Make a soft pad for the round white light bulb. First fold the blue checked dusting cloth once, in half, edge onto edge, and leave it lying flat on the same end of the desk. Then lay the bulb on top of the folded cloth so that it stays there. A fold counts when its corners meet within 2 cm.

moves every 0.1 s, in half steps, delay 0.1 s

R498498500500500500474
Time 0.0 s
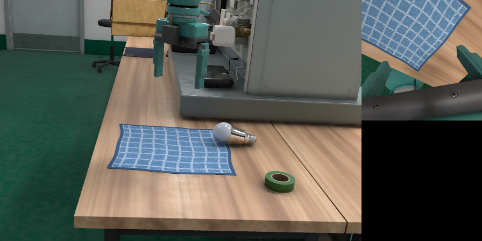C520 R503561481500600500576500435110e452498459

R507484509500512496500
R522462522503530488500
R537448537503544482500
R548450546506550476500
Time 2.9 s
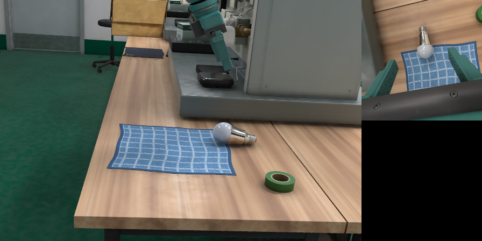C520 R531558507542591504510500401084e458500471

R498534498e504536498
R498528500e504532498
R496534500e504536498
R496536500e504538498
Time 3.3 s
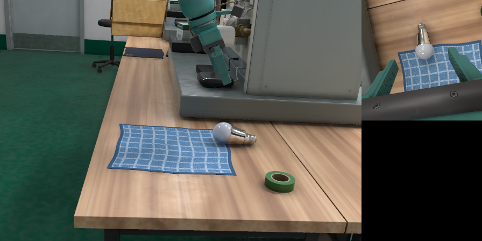C520 R531566507542591504510500401084e458508471

R498540500e506540499
R498540500e504542500
R498536500e504538500
R496534502e504536500
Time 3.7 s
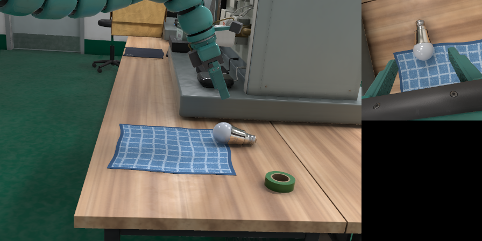C520 R531575507542591504510500401084e458517471

R496538500e504538498
R498538500e504540498
R498540500e504542500
R498538500e504540500
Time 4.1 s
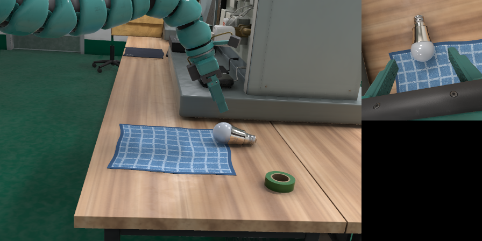C520 R531583507542591504510500401084e458525471

R496530500e504534500
R498516500e504524498
hold
hold
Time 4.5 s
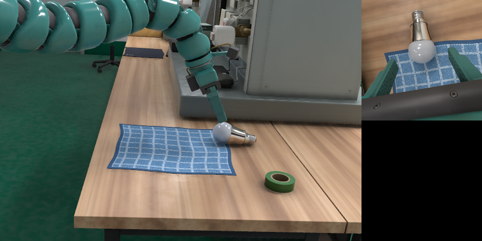C520 R531588507542591504510500401084e458531471

hold
hold
hold
R504512500498500500496
R512526503
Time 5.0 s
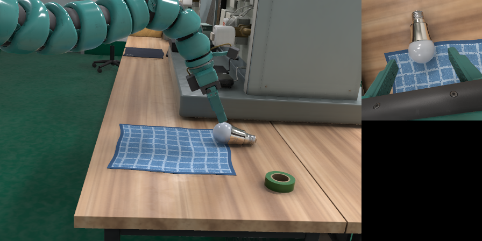C520 R531588507542591504510500401084e459531471

R518536503
R518542501500498498500
R514542501502498498497
R512536501502500500494
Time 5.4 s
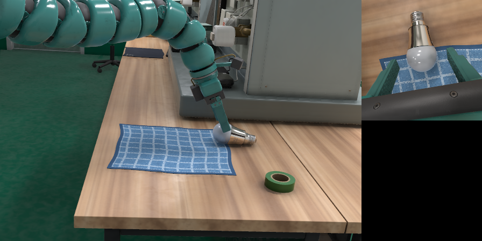C520 R535597508542591503511498401077e465530471

R508528503
R504524498
R500512500
hold
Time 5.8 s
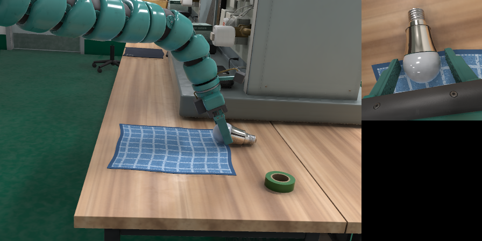C520 R537604508542591503511499401074e468527472

hold
hold
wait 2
R498496500
hold
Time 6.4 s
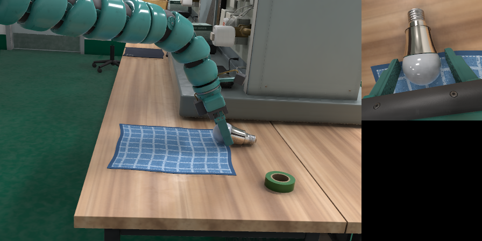C520 R537603508542591504511499401074e468527472

hold
hold
R496496498500500498495
hold
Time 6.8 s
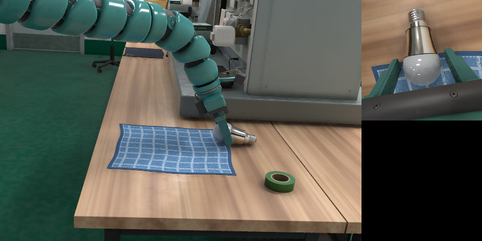C520 R537603508542591504511499401074e468528472

hold
R498496500
hold
R498496500500500500495
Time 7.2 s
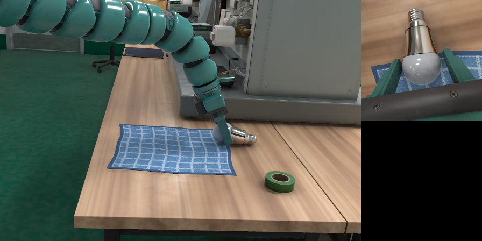C520 R537603508542590504511499401069e467528472

hold
R496496500500500500495
R496498500
R496498498500500500495
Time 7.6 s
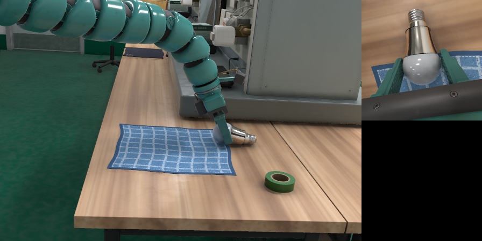C520 R537603508542591504511499401059e467528472

hold
R498498500500500500495
R498496500
hold
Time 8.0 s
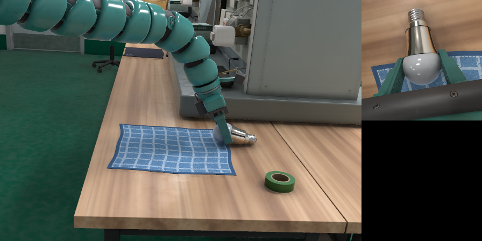C520 R537603508542591504511499401055e468527472

hold
hold
R498478496
R503460490500498500500e505482484
R517462469498488500500e521470466
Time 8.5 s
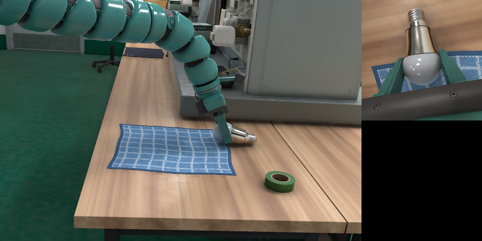C520 R537601507542591504511499401055e468527470

R530476450496478500500e540460451
R541488435498472500500
R540496431500472500500
R540502435500478500500
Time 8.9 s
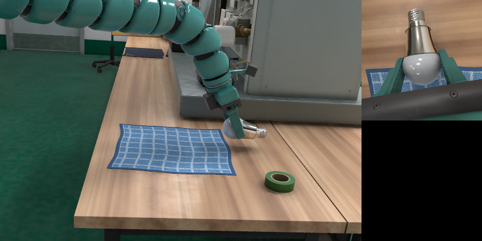C520 R544597497541591509526497404055e476519458

R535506441502484500500
R530510452502488500500
R524510458502492500500
R510512477
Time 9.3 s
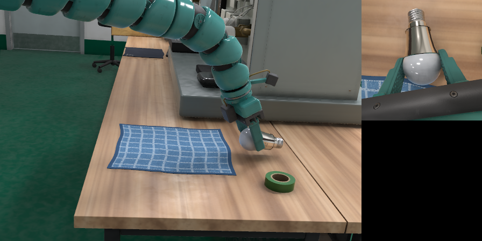C520 R552599486539591514537499407055e481520451

R501512488
R498510496
R498508498
R498506498
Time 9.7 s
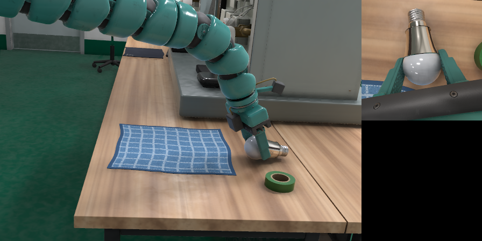C520 R554602483539591515538499408055e481523451

R496504498
R496500498
R496498498
hold
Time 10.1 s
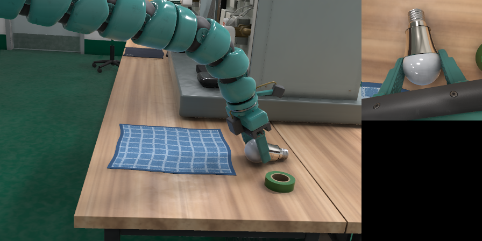C520 R554603483539591515538499407055e481524451

hold
hold
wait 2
R492496497
hold
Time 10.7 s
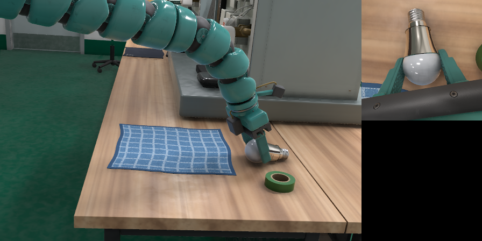C520 R554603483539591515538499407055e481524451

hold
hold
R496496502500500500510
R496498500500500500507
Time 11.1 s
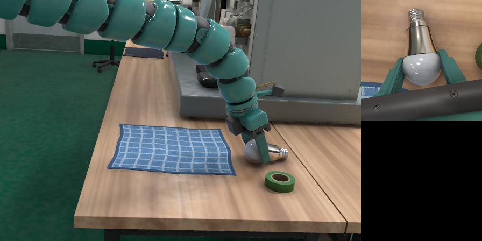C520 R554603483539591515538499407055e481524451

hold
hold
R496496500500500498511
hold
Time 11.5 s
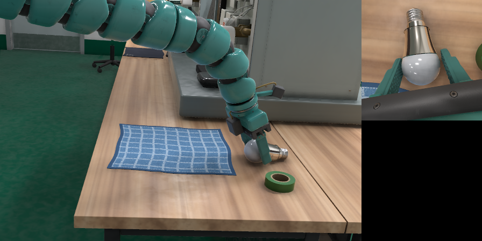C520 R554604483540591515538499407062e481525451

hold
hold
hold
hold
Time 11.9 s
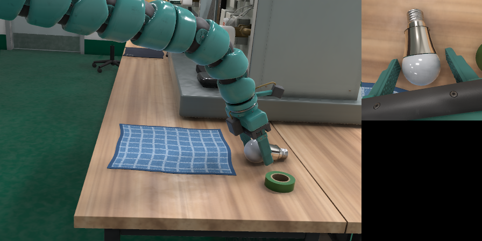C520 R554604483540591515538499407076e481525451

R494492498
R492474497
R488452495
R487430493e496454470
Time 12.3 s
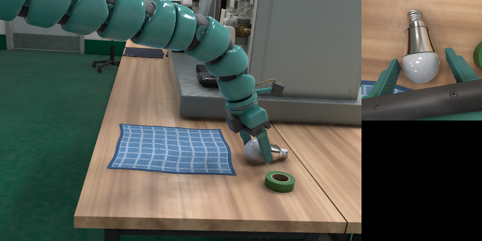C520 R553599482540591515538498407076e480522448

R480420498502500502500
R464436519501504506500
R442462543501508512497
R433480559501512516500
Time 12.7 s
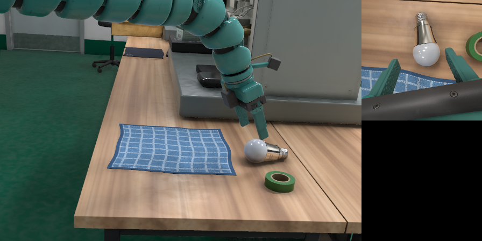C520 R546587486537592514535500406076e477514447

R431488560501512516500
R429494560501512516500
R429496562499514518496
R431494562499514518500
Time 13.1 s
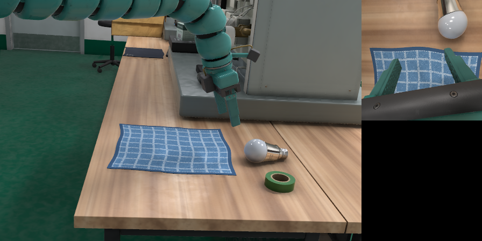C520 R532585498527596511526504403068e472514456

R431496562499514516492
R429502560499512516500
R431504562499512514488
R429508560497514516500
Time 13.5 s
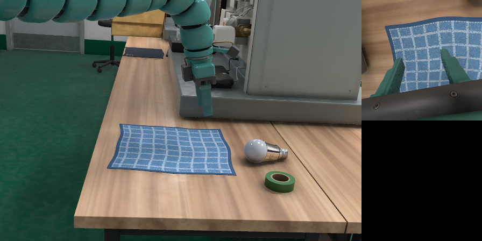C520 R518586511517598508516506401048e467515467

R431512558497514516488
R437514553497512514500
R442516547497510512492
R451514540497508510500
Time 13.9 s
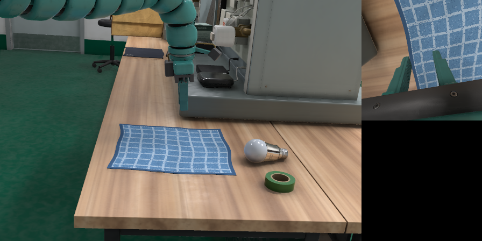C520 R505589523507600505507504400028e463516479

R461510531498508506500
R476502518500504504500
R492498505
hold
